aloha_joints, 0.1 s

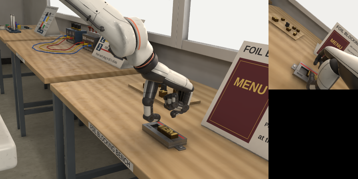R joints 38 12 114 42 35 -85, 572 -272 49, 5 0 -100, 100 -3 5, 21, tips 24 37 154, 24 96 156, 9 63 96, -14 57 84, -31 58 75. Torso joints 425. Camera 52 -937 393, 50 81 -29, 86 -52 3
[0.671, 0.209, 1.993, 0.730, 0.607, -1.489, 0.15, 0.024, 0.037, 0.154, 0.024, 0.096, 0.156, 0.009, 0.063, 0.096, -0.014, 0.057, 0.084, -0.031, 0.058, 0.075, 0.425]

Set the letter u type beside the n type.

[0.614, 0.232, 1.904, 0.640, 0.694, -1.466, 0.16, 0.024, 0.037, 0.154, 0.024, 0.097, 0.156, 0.008, 0.063, 0.104, -0.014, 0.057, 0.088, -0.029, 0.055, 0.080, 0.425]
